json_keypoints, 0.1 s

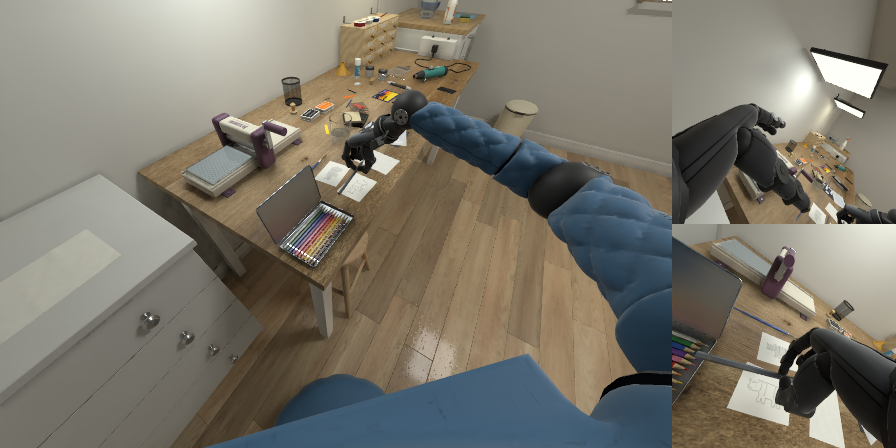R 686 -192 66, -1 2 -100, 85 52 0, 0, tips 17 36 107, 24 52 109, 6 45 64, -14 43 57. L 492 321 356, 44 -87 -24, -89 -38 -25, 96, tips 17 13 122, 29 -106 124, 6 -107 125, -18 -107 121. Camera 184 -17 466, 62 -14 -78, -22 -98 0
{"right": {"points": [687.3, -194.6, 185.8, 677.4, -196.8, 65.8, 694.4, -186.4, 65.9], "thumb": [16.9, 36.1, 107.4], "index": [24.4, 52.1, 109.4], "middle": [5.6, 45.1, 63.5], "ring": [-13.6, 43.3, 56.8]}, "left": {"points": [439.6, 424.8, 384.6, 440.4, 298.9, 340.9, 543.7, 342.8, 370.3], "thumb": [16.8, 12.6, 122.0], "index": [29.1, -105.9, 123.5], "middle": [5.6, -106.9, 124.6], "ring": [-18.0, -107.0, 121.0]}}

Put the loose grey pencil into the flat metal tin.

{"right": {"points": [645.8, -173.1, 189.5, 634.4, -175.1, 69.6, 652.0, -164.5, 69.5], "thumb": [18.0, 41.8, 105.1], "index": [24.4, 46.1, 105.4], "middle": [5.6, 45.1, 63.4], "ring": [-13.5, 43.3, 56.8]}, "left": {"points": [440.0, 424.9, 384.2, 440.7, 299.0, 340.4, 544.0, 342.9, 369.8]}}
